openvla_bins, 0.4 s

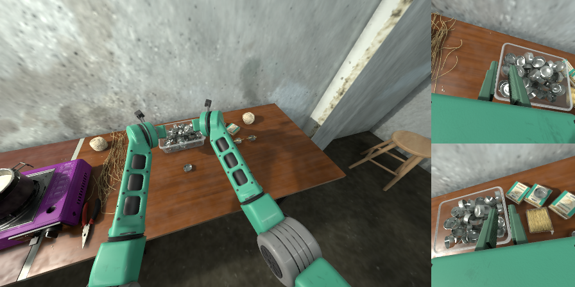R -64 -103 708, -22 -16 96, 96 -21 19, 22. L -276 -56 667, -23 -15 96, 96 -21 19, 22. Base. Head -17 49. Camera 532, 0 -66 -75

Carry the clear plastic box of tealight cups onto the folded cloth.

121 133 162 128 129 129 54 120 133 163 128 130 128 55 128 128 128 128 128
